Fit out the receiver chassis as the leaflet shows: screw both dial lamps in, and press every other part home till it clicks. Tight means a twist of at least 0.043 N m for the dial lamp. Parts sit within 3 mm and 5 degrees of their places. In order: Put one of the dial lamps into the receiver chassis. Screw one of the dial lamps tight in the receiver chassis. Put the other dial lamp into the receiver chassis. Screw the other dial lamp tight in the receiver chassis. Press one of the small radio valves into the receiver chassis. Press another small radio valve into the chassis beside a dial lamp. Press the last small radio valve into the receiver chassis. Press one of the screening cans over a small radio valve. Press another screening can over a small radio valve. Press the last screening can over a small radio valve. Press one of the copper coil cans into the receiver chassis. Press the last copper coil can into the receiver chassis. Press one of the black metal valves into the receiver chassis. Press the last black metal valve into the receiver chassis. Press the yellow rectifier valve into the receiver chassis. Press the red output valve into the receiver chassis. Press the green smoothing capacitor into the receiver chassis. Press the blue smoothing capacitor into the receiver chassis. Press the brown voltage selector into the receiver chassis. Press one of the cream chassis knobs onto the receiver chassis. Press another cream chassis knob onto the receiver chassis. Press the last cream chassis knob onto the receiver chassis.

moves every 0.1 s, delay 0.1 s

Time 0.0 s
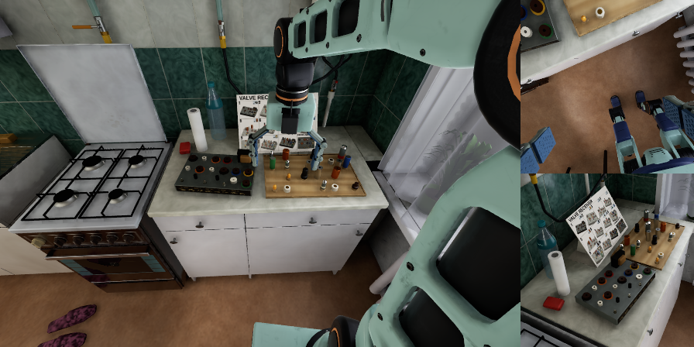C543 R516591354500600500599500490138e537502270

hold
B504501501
B513505505
B526509510
B538514514
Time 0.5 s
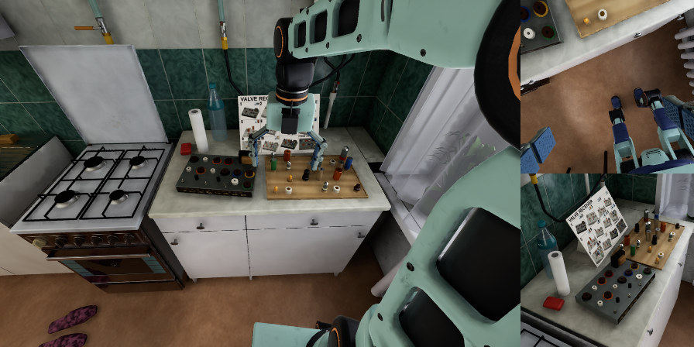C543 R516590354500600500599500490138e537502271

B547517517
B554520519
B557520521
B558521521
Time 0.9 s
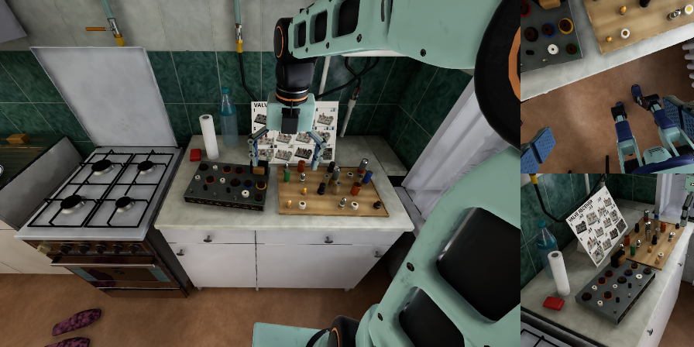C543 R516591354500600500599500490138e537502270

B555520520
B548518518
B539514515
B529510510
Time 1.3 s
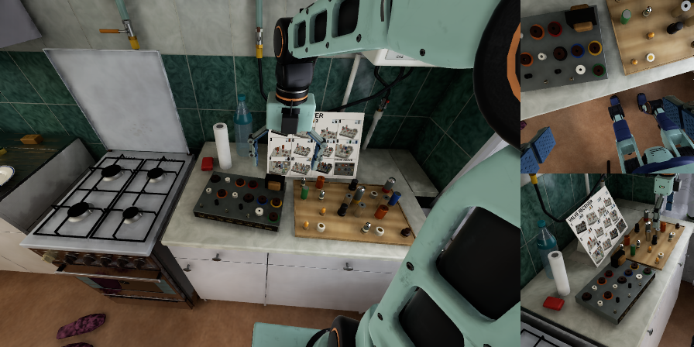C544 R516591353500600499599500490138e537502270

B517506506
hold
hold
hold
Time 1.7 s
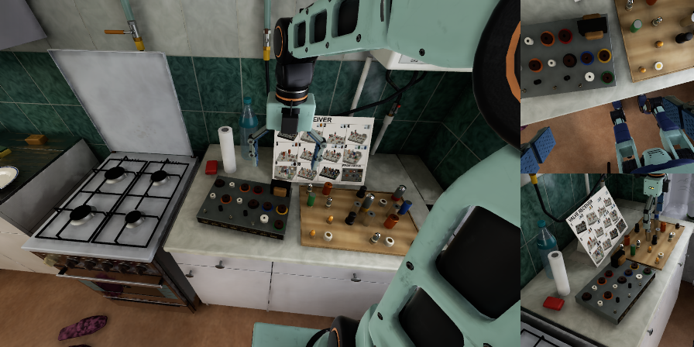C543 R516590354500600500599500490138e537502271

hold
hold
hold
R506510499500496500460
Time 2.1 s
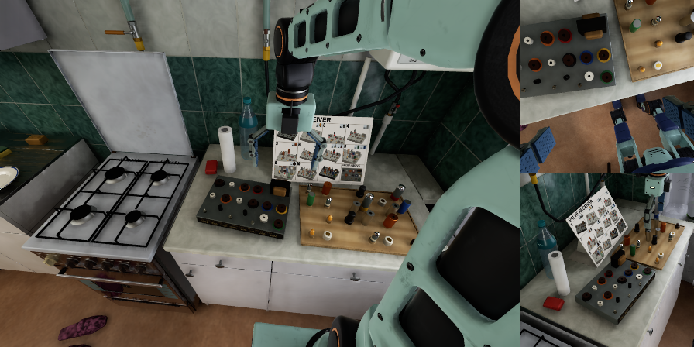C543 R516591354500600500599500490138e537502270

R511520500500491500460
R513524500500486500460
R513523499500483500460
R513522499500482500460
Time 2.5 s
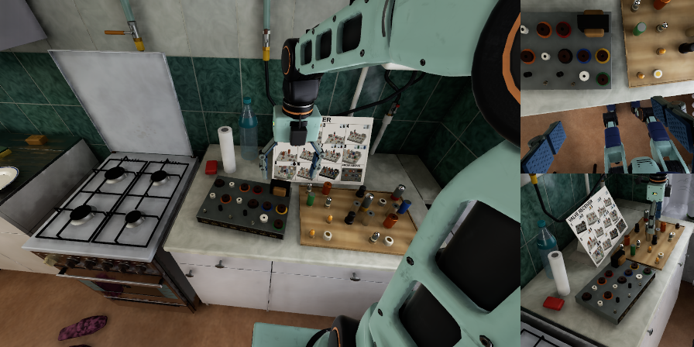C543 R521599353500600500600500506109e538502271

R512522499500481500460
R512523499500481500460
R513523499501482500460
R512523499501482500473
